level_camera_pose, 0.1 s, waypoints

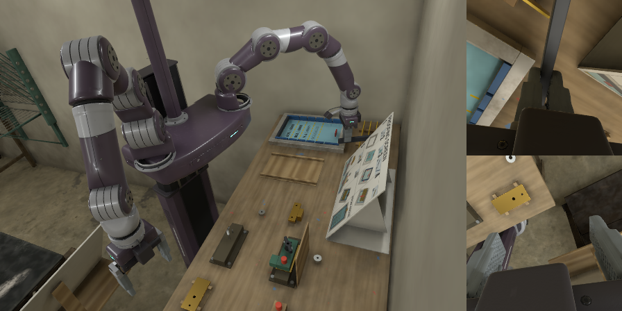R -290 607 428, 0 100 0, -66 0 -75, 94. L 360 812 1133, 0 100 0, -1 0 -100, 10. Base. Camera 904, -9 59 80, 99 15 0
R428652357500600500434500425094 L590703533500600500499500400010 B500500500

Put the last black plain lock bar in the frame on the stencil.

R427652357500600500434500425094 L590703535500600500507500400000 B500499500
